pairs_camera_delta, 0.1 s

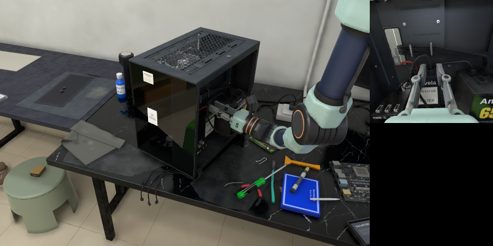R 110 -57 1100, -79 -45 41, 60 -44 67, 23. Base. Camera 789, 1 -82 -58

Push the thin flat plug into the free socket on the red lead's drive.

position x=+0 y=+2 z=+2 grip=-23 | base forward=+0 left=+0 turn_left=+0.0
